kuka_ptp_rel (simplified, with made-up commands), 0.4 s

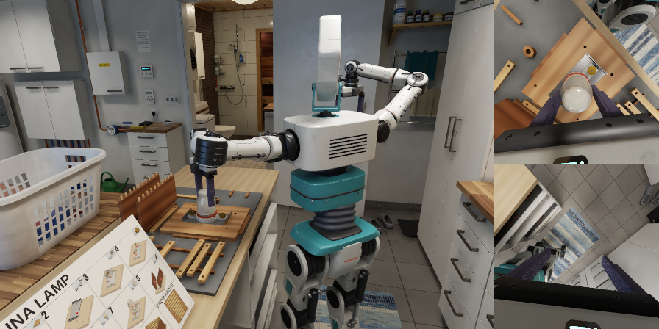R joints -7 122 33 104 -53 102 -150, 350 -369 319, 0 0 -100, 0 -100 0, 128. L joints 67 123 -67 135 -79 84 117, 208 458 112, 0 0 -100, -97 -23 0, 74. Torso joints 409. Base. Camera -895 761 647, 86 -38 -33, -42 -91 -3

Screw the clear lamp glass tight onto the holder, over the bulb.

R: PTP_REL {A1 -0.04, A2 -0.01, A3 -0.02, A4 -0.07, A5 -0.02, A6 0.01, A7 -0.07}
L: PTP_REL {A1 2.19, A2 -0.87, A3 -1.22, A4 0.04, A5 -0.64, A6 1.41, A7 -49.07}
L: GRIP(70.4)
